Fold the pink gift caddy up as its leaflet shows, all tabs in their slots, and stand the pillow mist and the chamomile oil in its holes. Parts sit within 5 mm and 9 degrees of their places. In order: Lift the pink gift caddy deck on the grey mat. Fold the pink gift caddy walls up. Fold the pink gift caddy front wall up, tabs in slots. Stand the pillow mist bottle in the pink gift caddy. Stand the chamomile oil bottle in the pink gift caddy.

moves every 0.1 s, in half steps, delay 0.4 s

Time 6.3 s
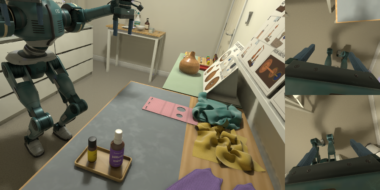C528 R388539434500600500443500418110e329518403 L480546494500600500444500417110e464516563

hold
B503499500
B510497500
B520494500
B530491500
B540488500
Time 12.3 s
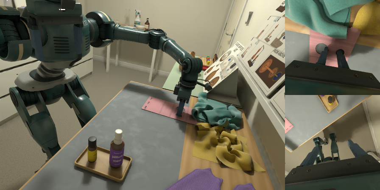C528 R452543364498600509434506425086e390516330 L554604409501600499467500406030e526541479

R542540528526532504463 L440474455
R540538528525532506500 L429486431
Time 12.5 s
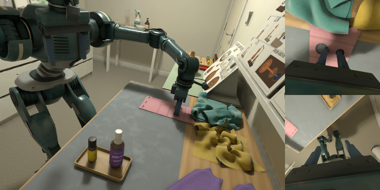C528 R456547367497598518425510434068e392517330 L552604410501600499467500406030e526541481

R542538528525532506500 L430502429
R542540528523532505500 L439512445
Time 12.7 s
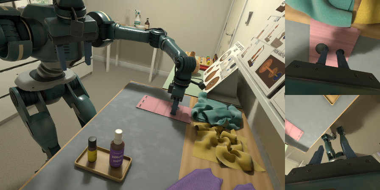C528 R461552370498596527418514444050e395519330 L547604410500600500467500406030e526540481

R542538528524530504500 L462518468
R543538527524530504500 L484518485
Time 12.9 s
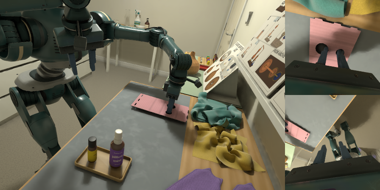C528 R465556373500593536412517456032e397522329 L540601404500600499467500406030e525539476

R543538527525532506500 L498512498
R543538527525532506500
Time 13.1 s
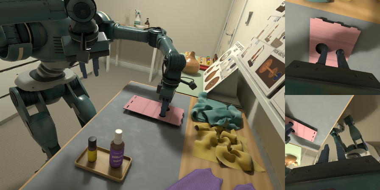C528 R469560376502590544407518468018e399524329 L533602397500600500467500406030e523540470

R543538527525532506500 L500502500
R545538527523532505500
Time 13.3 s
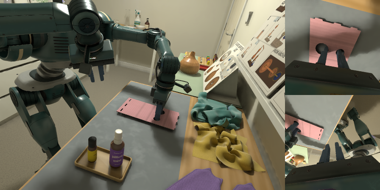C528 R474564379506586551404519480018e400527328 L530604395500600500467500406030e522541469

R545538525524532504500
R545538523526532504500
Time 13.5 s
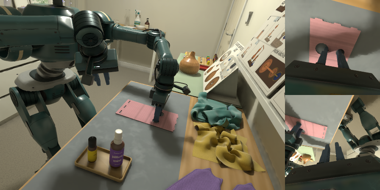C528 R478568382510581558402518493018e402530328 L530604394500600499467499406030e522541469

R547538523525532506500
R547536525523532505500
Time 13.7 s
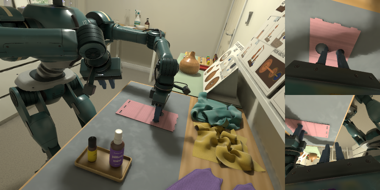C528 R483572385515576563401516505018e403534328 L530604394500600500467500406030e522541469

R547538525523532505500
R543540523523530505500
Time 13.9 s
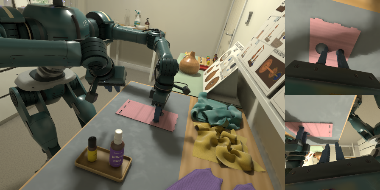C528 R488576387522570568402513518018e404537328 L530604394500600500467500406030e522541469

R537550524518524503500
R527560522510514501500
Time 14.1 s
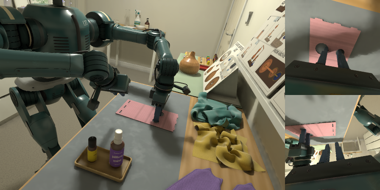C528 R493580390528565571405508530018e406541328 L530604394500600500467500406030e522541469

R517558519504506501500e521528509
R510546516e513518506
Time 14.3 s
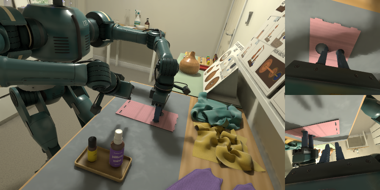C528 R497584393535559573409503541018e408544329 L530604394500600500467500406030e522541469

R503526508e508508503
hold
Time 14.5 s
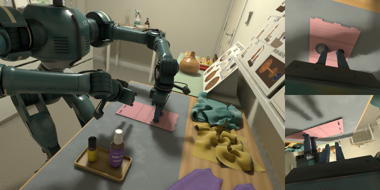C528 R501589395540555573412500548018e410548329 L530604394500600500467500406030e522541469

hold
hold
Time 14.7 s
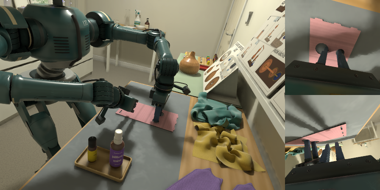C528 R502595397541555573413499549018e412550330 L530604394500600500467500406030e522541469

hold
R500512498
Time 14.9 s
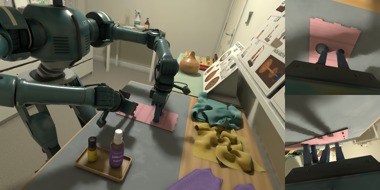C528 R503597398541555573413499549018e412551330 L530604394500600500467500406030e522541469

R500524498
R500530498
R500526500
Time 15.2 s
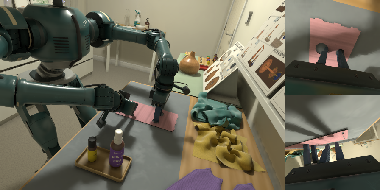C528 R503597398541555573413499549018e412551330 L530604394500600500467500406030e522541469

R500524500
R498526500
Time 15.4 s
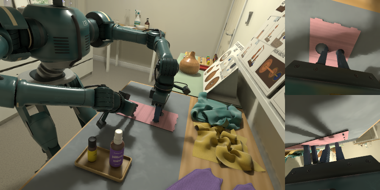C528 R503599397541555573413499549018e412551330 L530604394500600500467500406030e522541469

hold
R496526497
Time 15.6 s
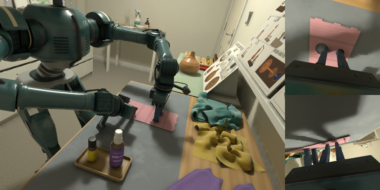C528 R503602397541555573413499549018e412553331 L530604394500600500467500406030e522541469

hold
hold
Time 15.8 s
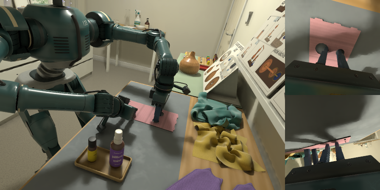C528 R503602398542554573413500549018e412554331 L530604394500600499467500406030e522541468

L500494500496500489500
L500482500490500474500
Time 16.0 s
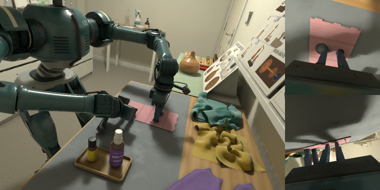C528 R503602398542553574413500549018e412555331 L530604394500600499467500406030e522541468

L496470499484500457500
L494460501482502447500
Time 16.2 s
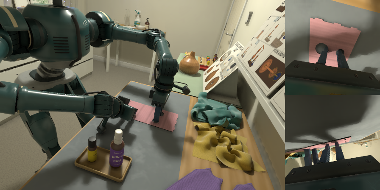C528 R503602397542553574413500549018e412555331 L530604394500600499467500406030e522541468

L487456504479502438500
L481454507477502434500
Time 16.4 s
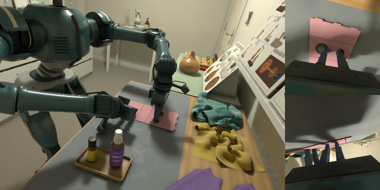C528 R503602397542553574413500549018e412555331 L530603394510599496467500406030e523539470

L475456508477502436500
L473462508480502442500
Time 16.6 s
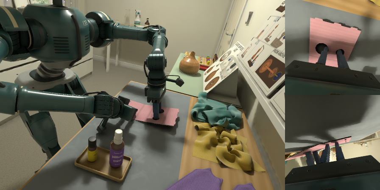C528 R503602397542553574413500549018e412555331 L529599394529595489467500406030e524535473

L475472506485502453500
L481482505489500466515
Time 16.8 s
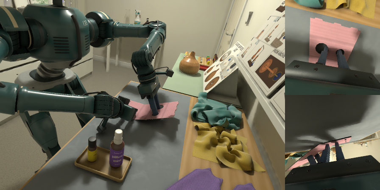C528 R503602397542553574413500549018e412555331 L528596395546587483467499406030e524532474

L490490502492500483510
hold
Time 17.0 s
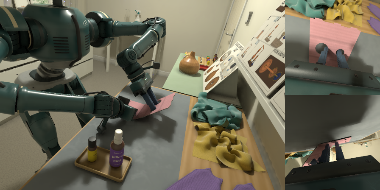C528 R503602397542553574413500549018e412555331 L525590396568569475466499406030e522527471

hold
L504500503500500502500
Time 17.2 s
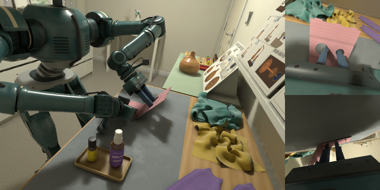C528 R503602397542553574413500549018e412555331 L522588397577558472466499406035e520526468

L503492521492492515500
L508486540481480534500
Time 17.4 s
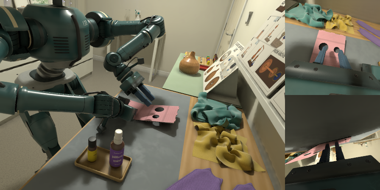C528 R503602397542553574413500549018e412555331 L522588397578555471466499406040e520526467

L525486548467466556500
L544494547457458574491
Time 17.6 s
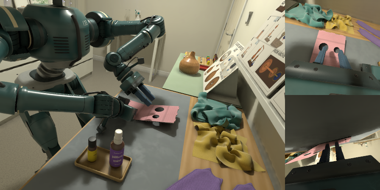C528 R503602397542553574413500549018e412555331 L522588397578556471466499406040e520526467

L560502543449450585500
L569510541446448589482
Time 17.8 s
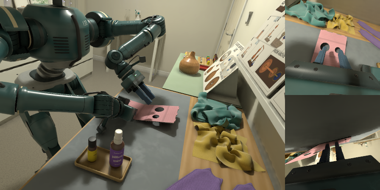C528 R503602397542553574413500549018e412555331 L522586401573562472473489404040e522526474

L574520531444446591500
L574532521444448591485
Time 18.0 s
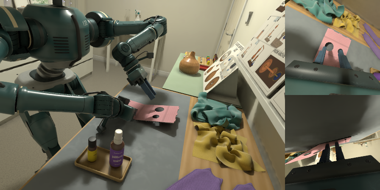C528 R503602397542553574413500549018e412555331 L526585406560575472493470405035e526529487

L563542509446448589500
L550548501449450583500
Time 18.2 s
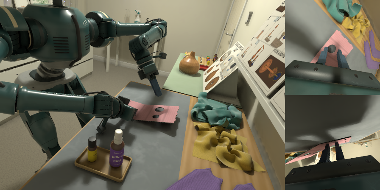C528 R503602397542553574413500549018e412555331 L533586411539585466523455414022e527534502

L536550489458460569500
L529548484468470550500
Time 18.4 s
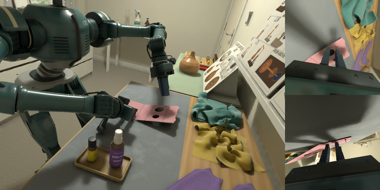C528 R503602397542553574413500549018e412555331 L541589413518587454553452431009e527541513

L516532486482484528500
hold
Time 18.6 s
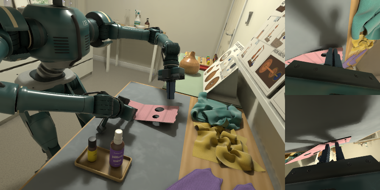C528 R503602397542553574413500549018e412555331 L545592413506582444573458446004e526545516

hold
hold
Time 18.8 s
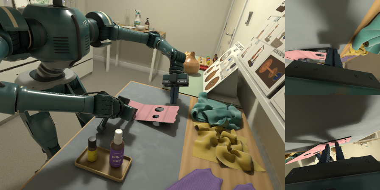C528 R503602397542553574413500549018e412555331 L549598412495572431590473465004e524554519

hold
hold
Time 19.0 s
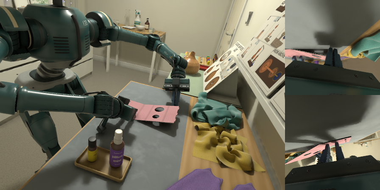C528 R503602397542553574413500549018e412555331 L550600411494569428592476468004e524555519

hold
L500504498
hold
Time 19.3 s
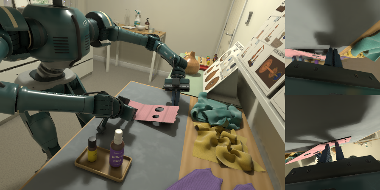C528 R503602397542553574413500549018e412555331 L549600411494570428591475468004e524555519

hold
L502502498
hold
L500504486e504496488
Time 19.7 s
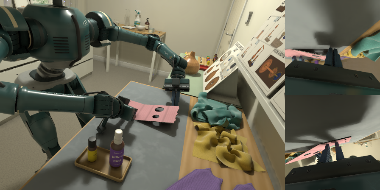C528 R503602397542553574413500549018e412555331 L549600411494570428591475468004e524555519

L497508463e509496467
L498494457502498502513
L502464474503498507500
L503436496504500511526
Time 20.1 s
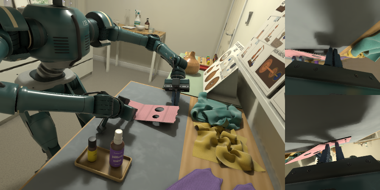C528 R503602397542553574413500549018e412555331 L549600411494570428591475468004e524555518

L492422503506500515500
L479420507506500517522
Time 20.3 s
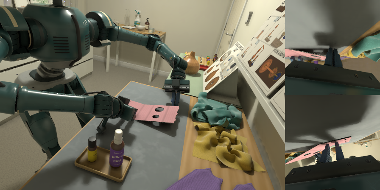C528 R503602397542553574413500549018e412555331 L549601406494570429591475468004e525554514

L466426511505500519500
L454436513513500518519
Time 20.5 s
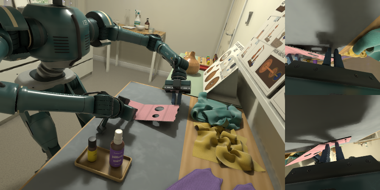C528 R503602397542553574413500549018e412555331 L549596405492570429592478468019e526552513

L443444516527500512500
L431456516536500503519
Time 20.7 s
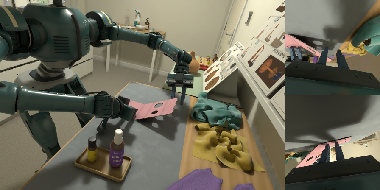C528 R503602397542553574413500549018e412555331 L548590405489571431593483468031e526550513

L424472519539498494500
L419490514540498490519e500446470
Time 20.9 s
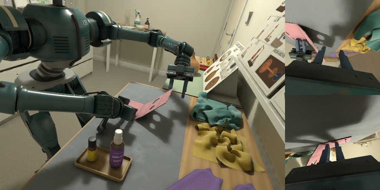C528 R503602397542553574413500549018e412555331 L545582407485572432594489467045e526547513

L417504502538500487500
L419520490538502487515
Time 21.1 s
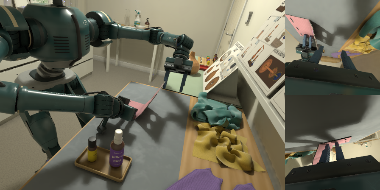C528 R503602397542553574413500549018e412555331 L538574409481578441594497467063e527540512

L425534485538500487500
L437548489538500487500
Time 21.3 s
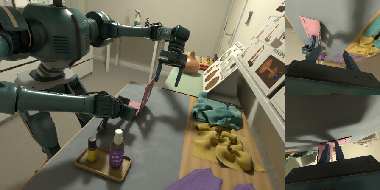C528 R503602397542553574413500549018e412555331 L532572410483585449594499467073e527538511

R496526499 L448560496538500487500
L463566503534500489500
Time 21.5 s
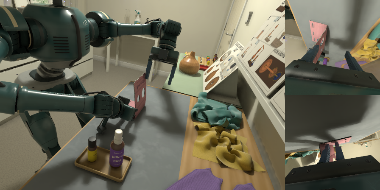C528 R503602397542553574413500549017e412555331 L521572411489593464594499467090e527530502

L480566501525500492500
L492560501515500496500
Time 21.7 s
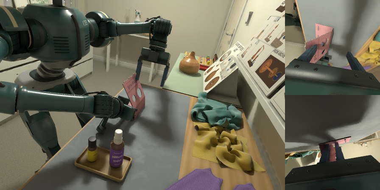C528 R503602397542553574413500549017e412555331 L513576410493597478594499467096e527528494

L496554499
L498542500
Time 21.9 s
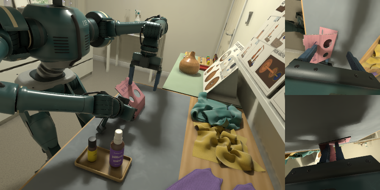C528 R503602397542553574413500549017e412555331 L508582410498600491594499467096e526528486

L498538500
L496538499
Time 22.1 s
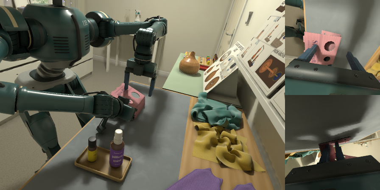C528 R503602397542553574413500549018e412555331 L506587410500600498594499466096e525528483

L496534501
L500524500499498496478e500500500
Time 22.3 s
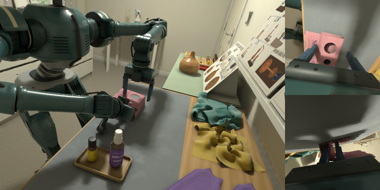C528 R503602397542552574413500549018e412555331 L506592410501600500594500467096e525530482

L506506499
hold
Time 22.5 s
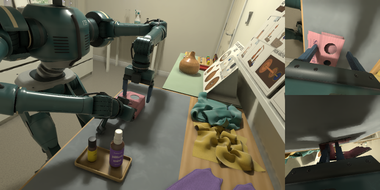C528 R503602397543551574413501549018e411557331 L505594410499600501594501466096e526532481

hold
hold
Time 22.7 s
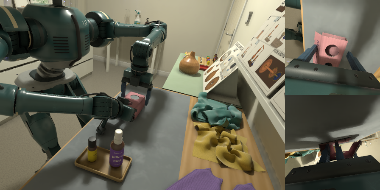C528 R503602397543551575413500549018e411556331 L504597410499600501594501466097e526533481

hold
hold
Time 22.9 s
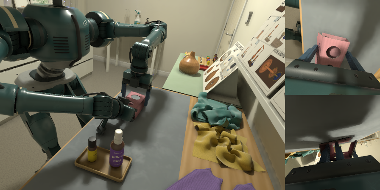C528 R503602397542552574413500549017e412556331 L504597410500600501594500467084e526532481

hold
R496512501 L502504500
